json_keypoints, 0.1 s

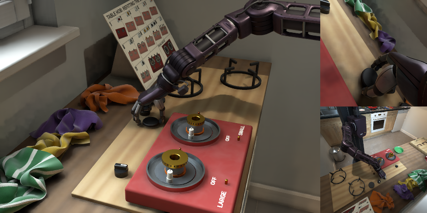R 642 -233 26, -1 0 -100, 100 5 -1, 53, tips 13 5 105, 20 71 105, 5 72 105, -8 34 56, -18 32 50. Base. Camera 612 681 586, 0 -87 -49, -100 0 0
{"arm": {"points": [643.0, -232.8, 145.6, 605.5, -234.7, 25.8, 678.8, -230.8, 25.3], "thumb": [12.9, 5.5, 104.6], "index": [19.6, 71.1, 105.2], "middle": [5.1, 71.9, 105.5], "ring": [-8.4, 33.7, 55.6], "little": [-17.6, 32.5, 49.7]}, "base": [0.0, 0.0, 0.000]}

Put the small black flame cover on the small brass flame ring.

{"arm": {"points": [642.9, -233.0, 145.7, 609.6, -234.6, 25.9, 674.6, -231.2, 25.5], "thumb": [12.9, 8.7, 104.6], "index": [19.6, 65.9, 105.2], "middle": [5.1, 66.8, 105.5], "ring": [-8.4, 33.6, 55.7], "little": [-17.3, 32.5, 49.8]}, "base": [0.1, -0.1, 0.000]}
